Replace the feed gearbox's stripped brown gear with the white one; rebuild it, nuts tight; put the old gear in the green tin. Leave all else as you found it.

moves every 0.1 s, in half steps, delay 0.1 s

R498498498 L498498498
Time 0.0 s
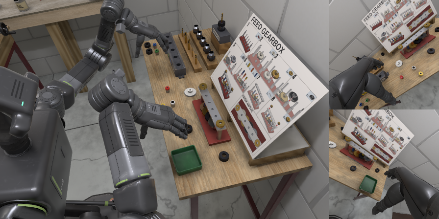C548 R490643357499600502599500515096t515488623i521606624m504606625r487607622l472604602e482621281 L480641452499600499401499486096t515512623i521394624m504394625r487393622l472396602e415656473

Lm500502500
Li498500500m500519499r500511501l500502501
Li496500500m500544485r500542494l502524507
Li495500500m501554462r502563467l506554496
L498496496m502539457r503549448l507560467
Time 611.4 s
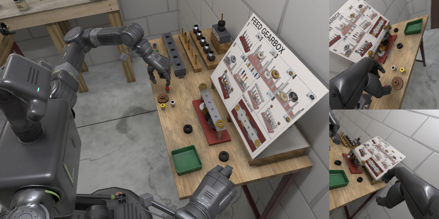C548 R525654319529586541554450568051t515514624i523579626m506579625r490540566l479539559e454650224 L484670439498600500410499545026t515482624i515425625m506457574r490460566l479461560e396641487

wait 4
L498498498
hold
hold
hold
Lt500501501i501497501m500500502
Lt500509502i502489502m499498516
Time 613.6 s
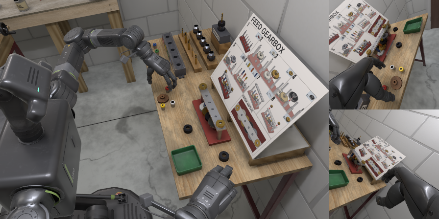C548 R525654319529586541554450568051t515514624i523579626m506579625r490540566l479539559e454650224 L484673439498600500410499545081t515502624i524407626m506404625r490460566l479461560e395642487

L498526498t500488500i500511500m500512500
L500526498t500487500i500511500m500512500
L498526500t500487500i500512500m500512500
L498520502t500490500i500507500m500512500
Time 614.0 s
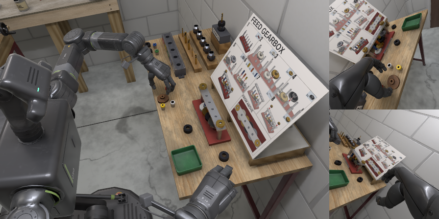C548 R525654319529586541554450568051t515514624i523579626m506579625r490540566l479539559e454650224 L484679438498600500411499545050t515485625i524422626m506420625r490460566l479461560e394643487

L498512502t500497500i500506500m500505500
Lt500498500m500505500
Lt500501500i500501500m500501500
Lt500493499i499504499m500504499r500500499l500500499
Lt500498500i500501500m500501500r500501500l500501500
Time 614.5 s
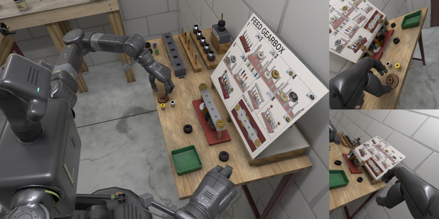C548 R525654319529586541554450568051t515514624i523579626m506579625r490540566l479539559e454650224 L484681439498600500411499545035t515479625i524429626m506429625r490460566l479461560e394644487

Lt500495499i500503499m500503499r500500499l500500499
Lt500501500i500499500m500499500r500500501l500500501
L500500498
L498504498
L498510500
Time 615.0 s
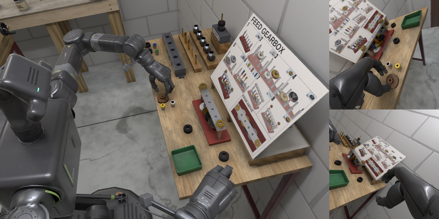C548 R525654319529586541554450568051t515514624i523579626m506579625r490540566l479539559e454650224 L484682439498600500410499545030t515476624i523431625m506430625r490460566l479461560e394644487

L498514500l500500499
L498518498
L498520496
L498520498
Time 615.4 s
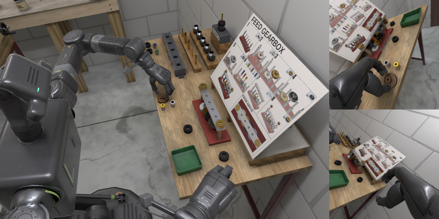C548 R525654319529586541554450568051t515514624i523579626m506579625r490540566l479539559e454650224 L484685439498600500410499545031t515476624i523431625m506430625r490460567l479461559e393644487

L498516498
L498512498
hold
L498500500
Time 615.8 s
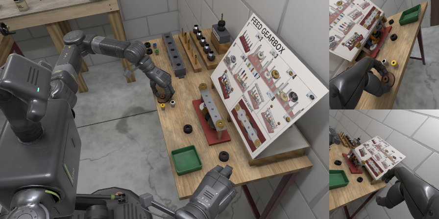C548 R525654319529586541554450568051t515514624i523579626m506579625r490540566l479539559e454650224 L484689438498600500410499545031t515476624i523431625m506430625r490460567l479461559e393645487

hold
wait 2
Lt500496500i500504500m500504500
L498498500
Lt500496500i500504500m500504500
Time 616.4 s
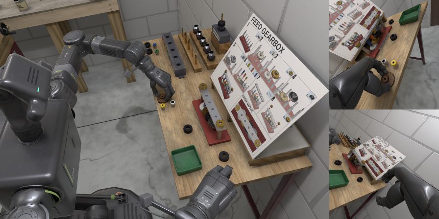C548 R525654319529586541554450568051t515514624i523579626m506579625r490540566l479539559e454650224 L484689438498600500410499545027t515474624i523432625m506432625r490460567l479461559e393645487

Lt500497500i500504500m500504500
Lt500497500i500504500m500504500
Lt500497500i500504500m500504500
Lt500497500i500504500m500504500
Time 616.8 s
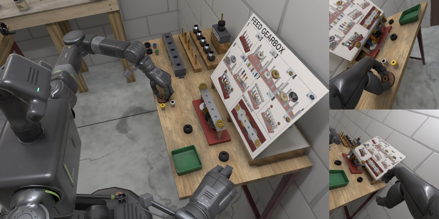C548 R525654319529586541554450568051t515514624i523579626m506579625r490540566l479539559e454650224 L484689439498600500410499545018t515470624i523438625m506437625r490460567l479461559e393645487

Lt499497500i500504500m500504500
Lt499496500i500505500m501500500
Lt500501500i500505500
Lt500498499i500501499m500502499r500500499
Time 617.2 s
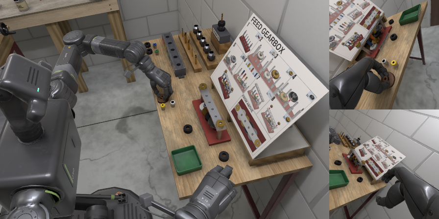C548 R525654319530586541554450568051t515514624i523579626m506579625r490540566l479539559e454650224 L484689439498600500410499545013t515469625i524442626m506439625r490460567l479461559e393645487

Lt501492498i499502499m499505499r500500498l500500499
Lt501490498r500500497l501500497
L498496500t501492498m500503499r500500497
L498494500t501492498i500504499r500500497l501499497
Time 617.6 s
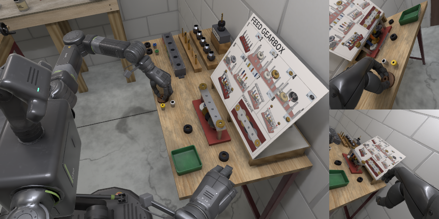C548 R525654319529586541554450568051t515514624i523579626m506579625r490540566l479539559e454650224 L484689439498600500411499545012t515468624i523442626m506440625r490460564l479461557e393645487

L498490500t501491497i500505498m500505498r500500497
L498484498t500491497r500500497l500500498
L500484498t500490497i499505498m500506497r500500497l500500498
L500486500m500506498l500500498
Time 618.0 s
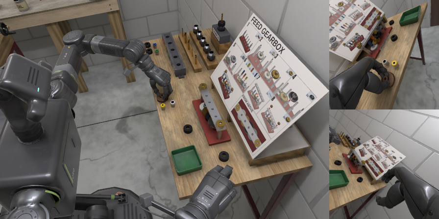C548 R525654319529586541554450568051t515514624i523579626m506579625r490540566l479539559e454650224 L484687439498600500410499545011t515467624i524443625m506440625r490460560l479460554e393645487

L500486500r500499497l500499498
L498482500
L498476500
L498468500r500499499l500499499
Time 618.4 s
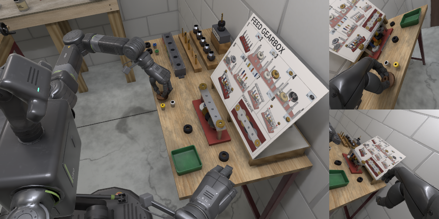C548 R525654319529586541554450568051t515514624i523579626m506579625r490540566l479539559e454650224 L484684439498600500410499545011t515467624i524443625m506440626r490459557l479459552e393644487

L500460498
L502454496
L503454486r499499499
L506458469
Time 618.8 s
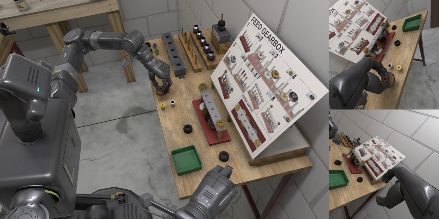C548 R525654319530586541554450568051t515514624i523579626m506579625r490540566l479539559e454650224 L484677438499600500411499545011t515467624i524443625m506440626r490459557l478459551e394643487

L510470451
Re500500498 L513486439e544474495
L515494433500498500500
L515496435
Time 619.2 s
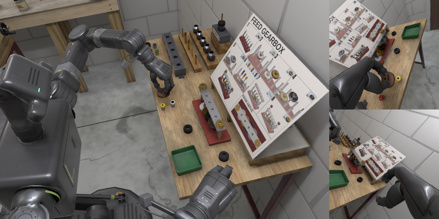C548 R525654319530586541554450568051t515514624i523579626m506579625r490540566l479539559e454650224 L486671429498600500411499545011t515467624i524443625m506440626r490458556l478458551e402639486

L515498435500498498500
L515500435500498498500
L513500435
L513498435500498500500
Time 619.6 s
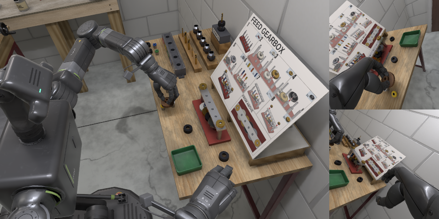C548 R525654319530587541554450568051t515514624i523579626m506579625r490540566l479539559e454650224 L491671414499600500410499543011t515467624i524443625m506440626r490458556l478458551e414634484

L513498435498496500500
L515498435e558472469
L515498435500498498500e557470465
L513496435500498498500
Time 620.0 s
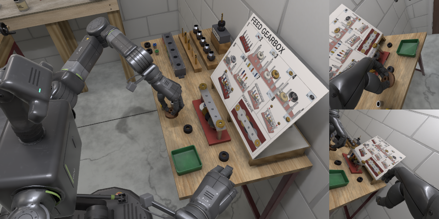C548 R525654319530586541554450568051t515514624i523579626m506579625r490540566l479539559e454650224 L495671400498600500409499541011t515467624i524443625m506440626r490458556l478458551e427629478

L513498435500498500500i499504499m500507497r500499499
L515498435500498500500
L513498435500498500500
L513496439500496498500e548478452
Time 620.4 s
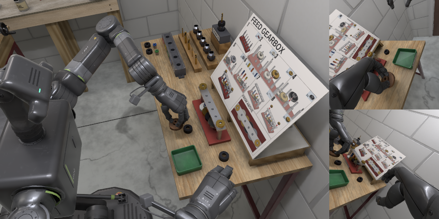C548 R525654319529587541554450568051t515514624i523579626m506579625r490540566l479539559e454650224 L499671385498600500408498540011t515467624i524443625m507440625r490457556l478458551e440624470

L513496441e544476450
Re502504502 L513498439
L511498439498498500500
L511500441
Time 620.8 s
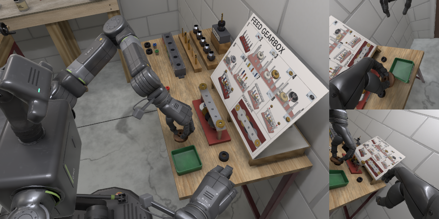C548 R525654319530586541554450568051t515514624i523579626m506579625r490540566l479539559e454650224 L502671372499600500408499538011t515467624i524443625m507440625r490457556l478458551e450620460

L514500445
L510508453500500498500
L507516465
L502522480e516506479
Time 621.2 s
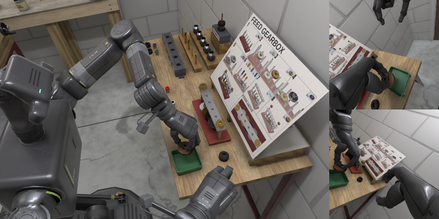C548 R525654319529586541554450568051t515514624i523579626m506579625r490540566l479539559e454650224 L506672361499600500407499538011t515467624i524443625m507440625r490457556l478458551e459619449

L499526492e509506487
L498522498
L498516500
L496508500t501490498
